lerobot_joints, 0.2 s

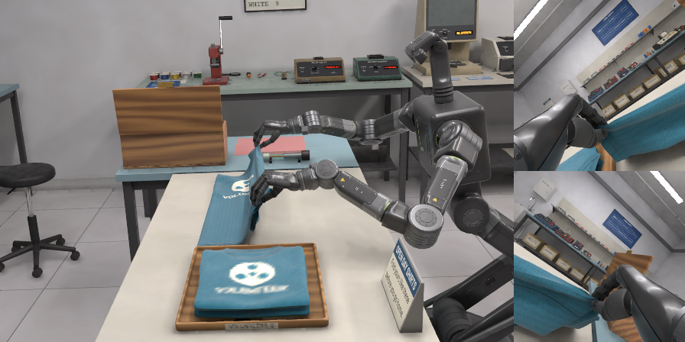R joints 53 54 -37 104 -164 45 -130, 666 -314 139, 67 0 -75, 75 0 67, 0, tips 16 37 125, 21 51 126, 5 53 126, -12 47 122, -27 49 109. L joints 49 48 -30 105 14 -48 44, 665 302 135, 66 1 -75, -75 0 -66, 0, tips 15 -38 125, 22 -52 126, 5 -50 126, -13 -47 122, -28 -49 109. Torso joints 191. Base. Camera 613 2078 783, 2 -95 -30, -100 -1 -4
{"right_j1.pos": 53.1, "right_j2.pos": 53.5, "right_j3.pos": -36.8, "right_j4.pos": 104.2, "right_j5.pos": -164.1, "right_j6.pos": 45.1, "right_j7.pos": -130.4, "right_grip.pos": 0, "right_thumb_x.pos": 15.8, "right_thumb_y.pos": 36.8, "right_thumb_z.pos": 124.7, "right_index_x.pos": 21.4, "right_index_y.pos": 51.5, "right_index_z.pos": 126.0, "right_middle_x.pos": 5.1, "right_middle_y.pos": 53.0, "right_middle_z.pos": 126.2, "right_ring_x.pos": -12.4, "right_ring_y.pos": 47.0, "right_ring_z.pos": 122.0, "right_little_x.pos": -27.2, "right_little_y.pos": 49.1, "right_little_z.pos": 109.5, "left_j1.pos": 49.1, "left_j2.pos": 48.0, "left_j3.pos": -30.4, "left_j4.pos": 105.0, "left_j5.pos": 14.3, "left_j6.pos": -48.4, "left_j7.pos": 44.2, "left_grip.pos": 0, "left_thumb_x.pos": 15.0, "left_thumb_y.pos": -38.5, "left_thumb_z.pos": 125.0, "left_index_x.pos": 22.4, "left_index_y.pos": -51.6, "left_index_z.pos": 126.1, "left_middle_x.pos": 4.9, "left_middle_y.pos": -50.4, "left_middle_z.pos": 125.7, "left_ring_x.pos": -12.6, "left_ring_y.pos": -46.9, "left_ring_z.pos": 121.5, "left_little_x.pos": -28.1, "left_little_y.pos": -48.6, "left_little_z.pos": 109.4, "t1.pos": 190.8, "forward.pos": 0.0, "left.pos": 0.0, "turn_left.pos": 0.0}

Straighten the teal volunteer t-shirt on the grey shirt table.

{"right_j1.pos": 42.9, "right_j2.pos": 48.1, "right_j3.pos": -24.8, "right_j4.pos": 106.0, "right_j5.pos": -164.3, "right_j6.pos": 46.4, "right_j7.pos": -139.2, "right_grip.pos": 0, "right_thumb_x.pos": 19.7, "right_thumb_y.pos": 73.0, "right_thumb_z.pos": 106.3, "right_index_x.pos": 18.8, "right_index_y.pos": 30.0, "right_index_z.pos": 115.8, "right_middle_x.pos": 5.0, "right_middle_y.pos": 41.2, "right_middle_z.pos": 119.9, "right_ring_x.pos": -12.4, "right_ring_y.pos": 47.0, "right_ring_z.pos": 122.0, "right_little_x.pos": -27.1, "right_little_y.pos": 49.1, "right_little_z.pos": 109.5, "left_j1.pos": 45.1, "left_j2.pos": 48.9, "left_j3.pos": -29.6, "left_j4.pos": 107.0, "left_j5.pos": 12.2, "left_j6.pos": -47.7, "left_j7.pos": 46.1, "left_grip.pos": 0, "left_thumb_x.pos": 20.2, "left_thumb_y.pos": -75.8, "left_thumb_z.pos": 105.6, "left_index_x.pos": 18.1, "left_index_y.pos": -28.0, "left_index_z.pos": 114.8, "left_middle_x.pos": 4.8, "left_middle_y.pos": -40.3, "left_middle_z.pos": 119.5, "left_ring_x.pos": -12.5, "left_ring_y.pos": -47.0, "left_ring_z.pos": 121.1, "left_little_x.pos": -28.0, "left_little_y.pos": -48.6, "left_little_z.pos": 109.4, "t1.pos": 191.2, "forward.pos": 0.1, "left.pos": 0.1, "turn_left.pos": 0.0}
